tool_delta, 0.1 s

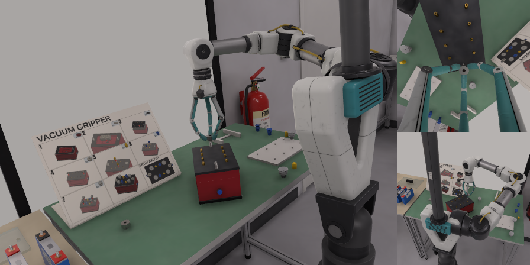R -8 368 1012, 0 100 0, -78 0 63, 20, tips 0 -16 199, 15 8 199, -14 9 199. Base. Camera 517, -4 33 94, 99 13 0

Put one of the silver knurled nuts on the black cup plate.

R500500503500500500485t500509497i487492495m513492495 B500500500
